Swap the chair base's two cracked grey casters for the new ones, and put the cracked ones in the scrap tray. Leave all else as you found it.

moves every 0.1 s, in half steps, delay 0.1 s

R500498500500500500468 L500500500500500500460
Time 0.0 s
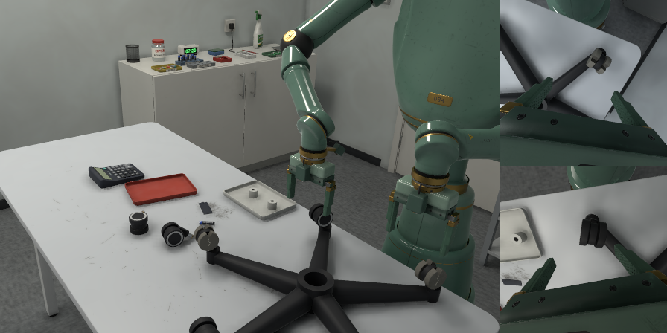C525 R545650518500600500569500428110e536558580 L592635457500600500569500428110e657583489

R492484497500502500500 L486486504501504504460
R478460490500504500500 L464466511500510511460
R466438484500508500500 L443448516498514516460e483492488
R460424482500510500500 L432438518498518518460e480490478
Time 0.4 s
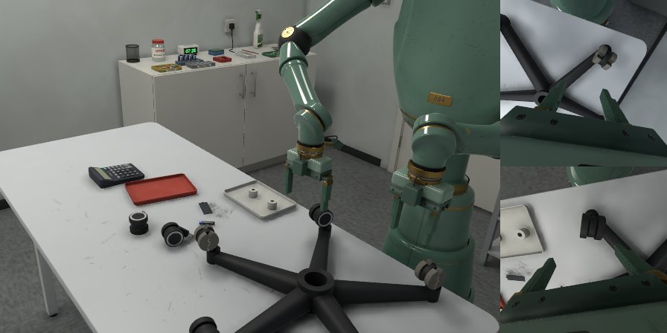C525 R542644517500600500568500426104e534556580 L587631458495600500565503424049e656583489

R456418480500510500500 L427432521499520521466e472488484
R455414478500508500500 L421428521498522523500
R453412477503510499500 L419428520496522524500
R452414479503510499500 L421430521496520524500
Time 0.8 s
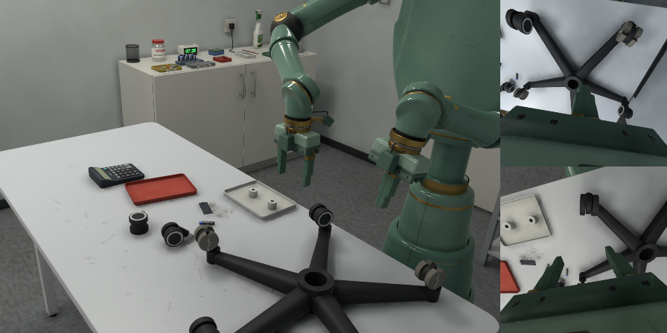C525 R532625512500600500562500422078e528548581 L570616462479598500552511415000e650580486

R450412478500510500500 L423428519496520524500
R450412478500510500500 L423426519494520523500
R452412479500510500500 L421426521494520523500
R453412477500510500500 L421426519492520523500
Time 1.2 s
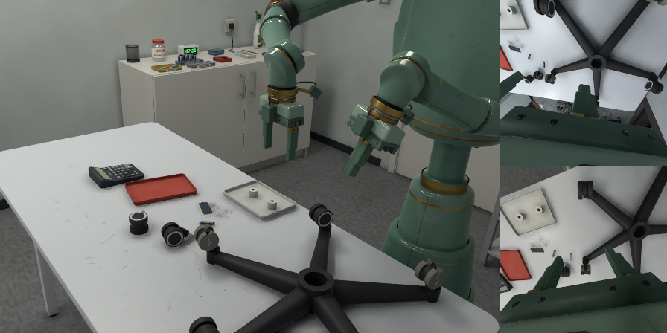C525 R521606507500600500556500417078e524538579 L553600467462593500536515408000e641575483

R453412477502510501500 L422426521491520525500e463466478
R453412477502510501500 L423424519491518525500e467462463
R453412477500510500500 L425426520489518524500e463460466
R452414479500510500500 L423426519489518524500e463458474
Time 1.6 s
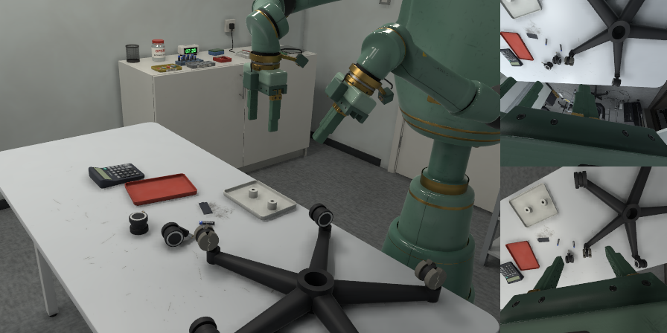C525 R510587502500600500549500413078e521528574 L536584471447585501519513403000e632567478

R452414479500510500500 L423426519489518524500e465450468
R454418480500510500500 L428428517488516523500e466450475
R461426480500508500500 L436434513488514521500e468454489
R467434484500508500500 L444442514491512520500e474456484
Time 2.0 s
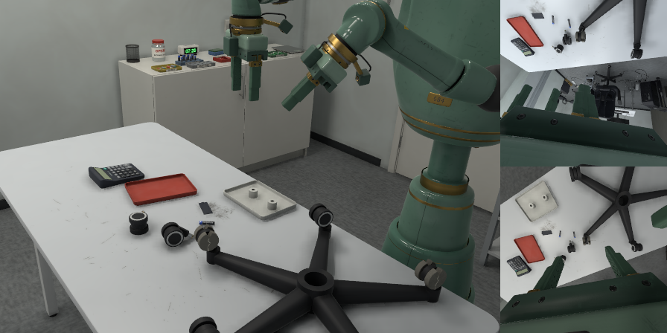C525 R500569497501600500543500410078e520518568 L519568475434575501505506400000e623556473

R472444488501508503500 L453452513492510516500e479458482
R476456489501506503500 L461460509493508514500
R484470492 L475472506495504509500
L490488503499502504500
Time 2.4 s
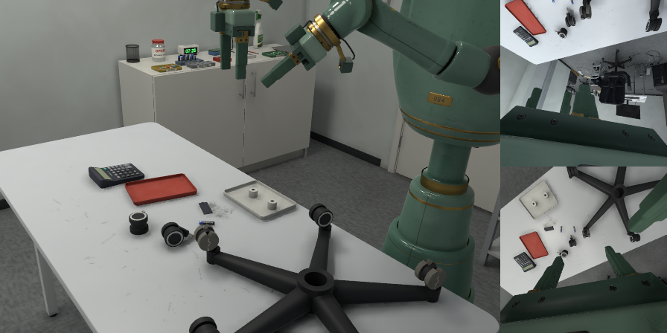C525 R494558494500600501538501408078e522511561 L509558478426567502498500400000e618547470

hold
hold
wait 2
L502500501
R502504501 L502506501
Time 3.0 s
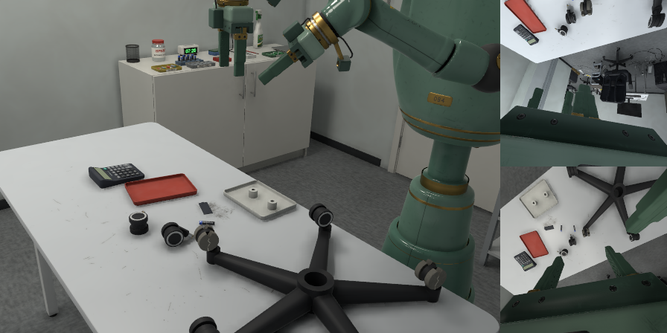C525 R494557494500600501538501408078e522510560 L509558478426567502497500400000e617546471

R502512501e497510501 L503514499e499516502
R500520500e497520501 L501522498e499528502
R499528502e496530501 L500530500e497536501
R499534502e495536502 L500536500e497542501
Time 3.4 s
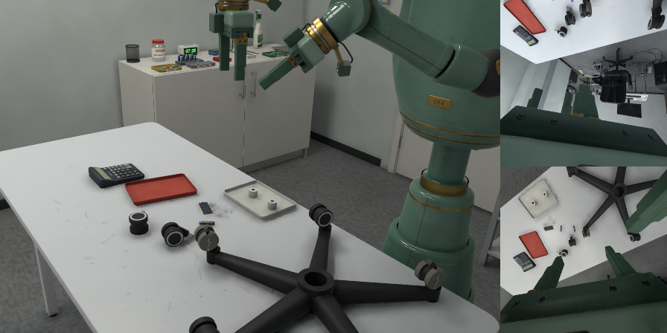C525 R494560494500600501538501408078e522513560 L509561478426567502497500400000e617550471

R500542500e495542502 L502542501e499548502
R500550500e495546502 L502548501e499550502
R502550501e495546502 L500550500e499550502
R502544501e493542502 L500544500e497548501
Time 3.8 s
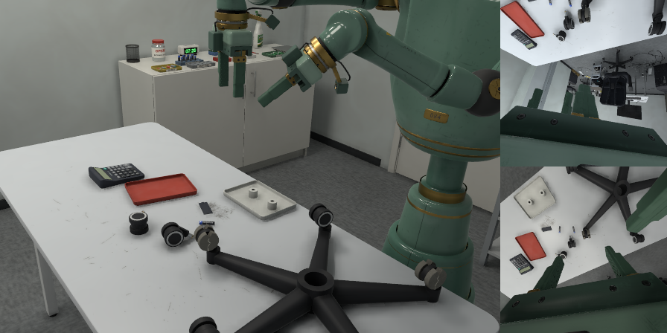C525 R493569494500600501538501408078e521522561 L509571478426567502497500400000e617560471

R500538500e494540500 L500538500e496546501
R500538500e494540500 L500538500e496546499
R502540501e493542502 L502542501e496548499
R502542501e493542502 L502542501e498548499
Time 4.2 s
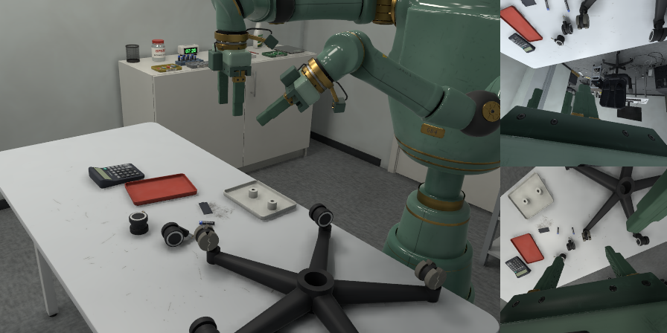C525 R493579494500600501538501408078e519531561 L509580478426567502497500400000e616570471

R502540501e493538502 L500538500e496546499
R502542501e491540501 L500542500e496548499
R500540500501500498500e491542501 L502540501e496548499
R500536500e492540499 L502538501e496546499
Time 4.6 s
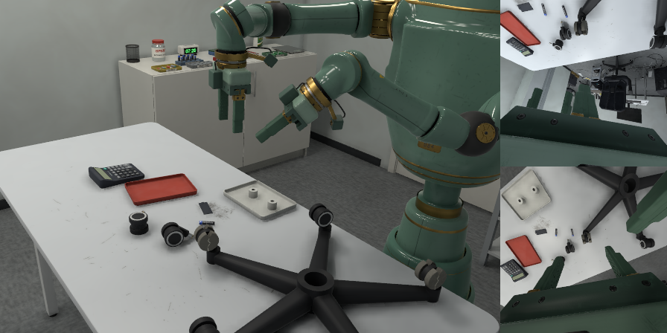C525 R494589494500600501538501408078e517540562 L509590478426567502497500400000e616581471

R500536500e491536501 L500536500e496544499
R502538501e490538503 L499538502e494546498
R502540501e490540505 L501540503e496550499
R500542500e490542503 L502544501e496550501
